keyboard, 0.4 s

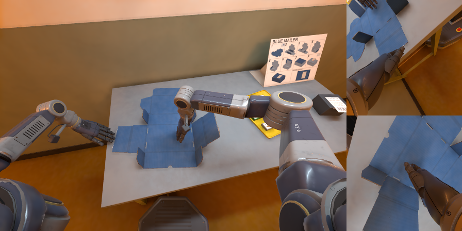R 110 582 336, 71 70 -4, -70 71 5, 29, tips 55 104 74, 27 144 97, 5 152 104, -18 145 98, -39 120 88. L -414 629 321, -33 94 -3, -94 -33 -12, 27, tips 56 -104 74, 26 -142 100, 4 -150 106, -17 -145 97, -40 -121 88. Base. Head 0 53. Camera 655, 0 79 61, 100 0 0

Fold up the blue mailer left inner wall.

R> z4 middle 0 1 -1 L> a2 f9 i1 l8 z7 middle 0 -2 -3 little 0 1 1
